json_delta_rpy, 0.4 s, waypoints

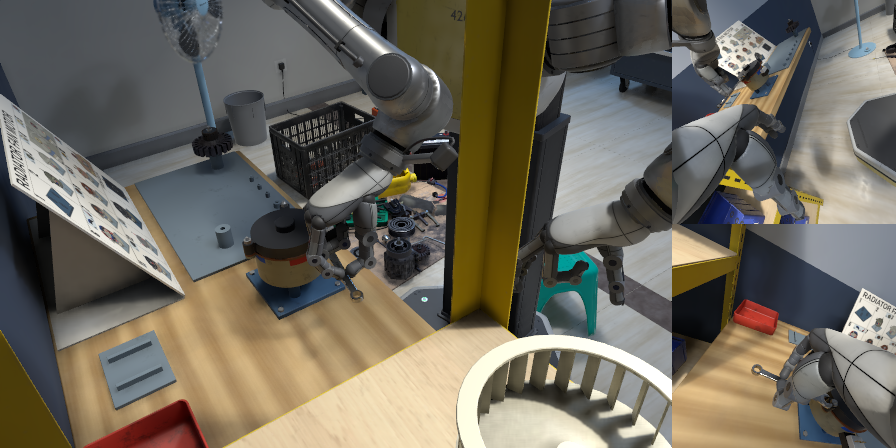R 549 175 105, 14 12 -98, 89 -45 7, 0, tips 18 42 123, 20 60 124, 7 49 68, -11 47 61. L 330 369 52, 0 -1 -100, -47 88 0, 104, tips 9 10 133, 26 -112 134, 7 -112 135, -11 -43 71. Base. Camera 901 583 553, -53 -63 -56, -72 69 -8

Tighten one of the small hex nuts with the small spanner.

{"right": {"position": {"x": -9.9, "y": 3.5, "z": 0.2}, "rotation": {"roll": 0.5, "pitch": -0.2, "yaw": 6.6}, "thumb": {"thumb_x": 1.0, "thumb_y": 9.8, "thumb_z": -4.1}, "index": {"index_x": 1.3, "index_y": -8.9, "index_z": -4.4}, "middle": {"middle_x": 0.0, "middle_y": 0.0, "middle_z": -0.1}, "ring": {"ring_x": 0.0, "ring_y": -0.5, "ring_z": 0.7}}, "left": {"grip": 0.99, "thumb": {"thumb_x": -0.4, "thumb_y": 0.2, "thumb_z": 0.6}, "index": {"index_x": 0.0, "index_y": -0.2, "index_z": 0.0}, "middle": {"middle_x": 0.4, "middle_y": -0.8, "middle_z": 0.4}, "ring": {"ring_x": 0.0, "ring_y": 0.0, "ring_z": 0.1}}}
